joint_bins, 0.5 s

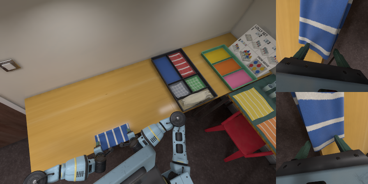R joints 131 34 -110 137 -130 83 19, 452 -121 820, 56 0 -83, 83 0 56, 80. L joints 138 30 -117 136 -128 78 24, 452 115 820, 56 0 -83, -83 0 -56, 80. Torso joints 315. Base. Camera 251 -48 1943, 41 -22 -89, -41 -91 4

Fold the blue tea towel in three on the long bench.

131 129 131 126 133 127 123 171 131 129 131 125 133 126 123 180 128 128 128 128
